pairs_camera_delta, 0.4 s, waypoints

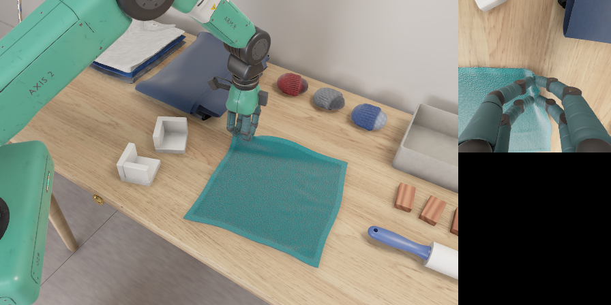R 36 -53 977, 0 68 74, 39 -68 62, 1, tips 18 -8 147, 18 9 148, -18 8 148, -18 -9 147. Camera 736, 1 -68 -73

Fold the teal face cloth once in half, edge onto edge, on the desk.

position x=-37 y=+32 z=-81 rotation rx=+0.0 ry=-0.1 rz=+0.6 grip=-1 thumb thumb_x=+0 thumb_y=+12 thumb_z=-6 index index_x=+0 index_y=-19 index_z=-9 middle middle_x=+0 middle_y=-18 middle_z=-9 ring ring_x=+0 ring_y=+17 ring_z=-8
